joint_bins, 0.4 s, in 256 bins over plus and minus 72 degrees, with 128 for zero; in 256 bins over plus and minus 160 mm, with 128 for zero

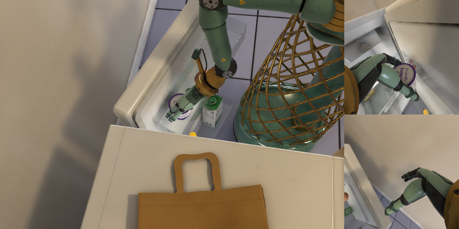R joints 153 10 68 102 113 70 -97, 359 6 1091, 0 0 -100, 100 0 0, 81, tips 13 -10 103, 18 89 104, 3 89 105. L joints 90 -9 -10 107 25 53 62, 387 243 709, 38 -20 -90, -46 -89 0, 81, tips 13 11 103, 17 -89 104, 4 -90 106. Torso joints 655. Camera 254 611 1518, 17 -38 -91, -98 -18 -10

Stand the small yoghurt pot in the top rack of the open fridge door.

128 128 128 128 128 128 128 255 128 128 128 128 128 128 128 128 128 154 132 126 157 117 132 131 255 128 128 128 128 128 128 128 128 128 128
